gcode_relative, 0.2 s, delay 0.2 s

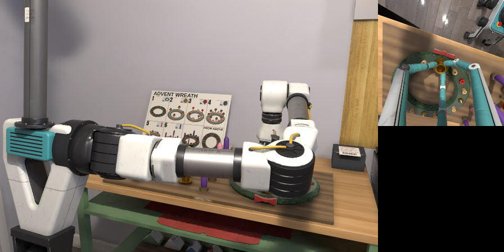R 463 -502 920, 0 0 -100, 20 98 0, 23, tips 0 -18 198, 16 5 198, -12 14 198. Base. Camera -540 -656 1371, 89 38 -25, 39 -92 -1

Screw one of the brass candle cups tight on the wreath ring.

G91 G1 X0.0 Y0.0 Z0.0 A0.0 B0.0 C0.0 S6.9
M100 (index) 0.3 1.4 0.3
M100 (middle) -0.2 -1.3 -0.4
